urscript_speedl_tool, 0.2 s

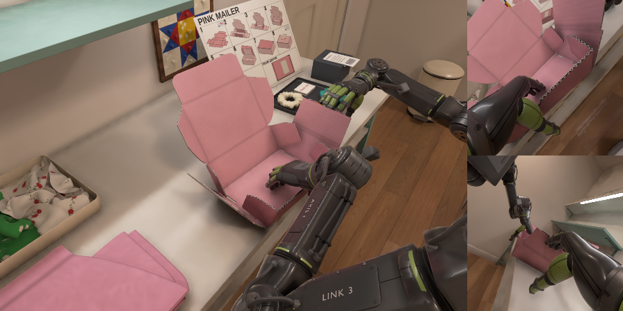R 284 511 766, -49 70 -52, -49 -72 -50, 96, tips 15 -9 124, 21 102 125, 4 102 125, -12 103 122, -28 101 103. L 148 584 552, -4 100 7, 56 8 -83, 91, tips 15 4 125, 21 -100 126, 4 -103 124, -13 -99 122, -28 -99 105. Base. Camera 596, 0 64 77, 100 0 0

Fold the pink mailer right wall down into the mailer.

speedl(in_tool([0.002, 0.063, 0.020, -0.05, -0.01, -0.01]), a=5) # right
rq_move(0) # right
set_thumb([0.000, 0.000, 0.000]) # right
set_index([0.000, 0.000, 0.000]) # right
set_middle([0.000, 0.000, 0.000]) # right
set_ring([0.000, 0.000, 0.000]) # right
set_little([0.000, 0.000, 0.000]) # right
speedl(in_tool([0.001, -0.014, -0.001, 0.00, 0.00, 0.00]), a=5) # left
rq_move(41) # left
set_thumb([0.000, -0.010, -0.001]) # left
set_index([0.000, 0.007, -0.002]) # left
set_middle([-0.001, 0.011, -0.002]) # left
set_ring([0.000, 0.007, 0.000]) # left
set_little([0.000, 0.010, 0.006]) # left
set_base([0.000, 0.000, 0.00])
